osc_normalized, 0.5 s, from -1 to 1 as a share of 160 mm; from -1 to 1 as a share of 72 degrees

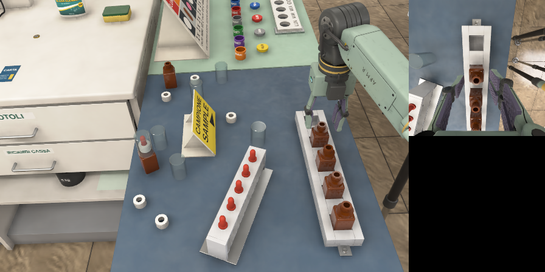R 465 4 98, 1 0 -100, -100 1 -1, 52. Base. Camera 697 639 715, 5 -70 -71, -100 1 -8

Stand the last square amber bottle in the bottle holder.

[0.381, -0.308, 0.223, -0.001, 0.000, -0.177, 0.13, 0.000, 0.000, 0.000]
